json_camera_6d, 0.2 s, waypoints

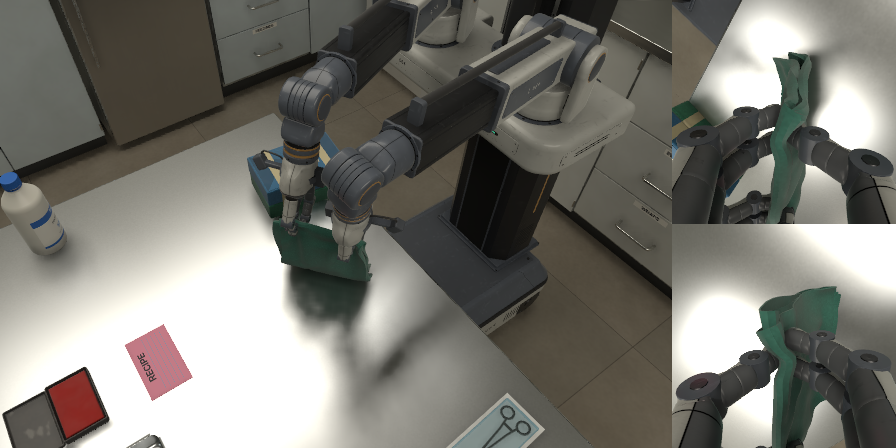R -74 5 1017, -11 79 60, 29 -55 78, 0, tips 0 -7 144, 12 7 145, -12 8 145. L 27 30 993, 2 38 93, -30 89 -35, 0, tips 0 7 143, 12 -7 145, -12 -8 145. Camera 1810, 0 -64 -77
{"right": {"position": [-0.074, 0.005, 1.017], "rotation": [-0.952, -0.259, 0.164, 0.286, -0.553, 0.783], "gripper": 0.000, "thumb": [0.000, -0.007, 0.144], "index": [0.012, 0.007, 0.145], "middle": [-0.012, 0.008, 0.145]}, "left": {"position": [0.027, 0.030, 0.993], "rotation": [0.955, 0.269, -0.128, -0.298, 0.887, -0.354], "gripper": 0.000, "thumb": [0.000, 0.007, 0.143], "index": [0.012, -0.007, 0.145], "middle": [-0.012, -0.008, 0.145]}}

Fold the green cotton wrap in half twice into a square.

{"right": {"position": [-0.071, -0.013, 1.012], "rotation": [-0.952, -0.258, 0.164, 0.287, -0.567, 0.772], "gripper": 0.000, "thumb": [0.000, 0.002, 0.140], "index": [0.012, 0.000, 0.142], "middle": [-0.012, 0.001, 0.143]}, "left": {"position": [0.030, 0.013, 0.988], "rotation": [0.955, 0.269, -0.128, -0.297, 0.888, -0.352], "gripper": 0.000, "thumb": [0.000, -0.001, 0.140], "index": [0.012, -0.001, 0.142], "middle": [-0.012, -0.001, 0.142]}}
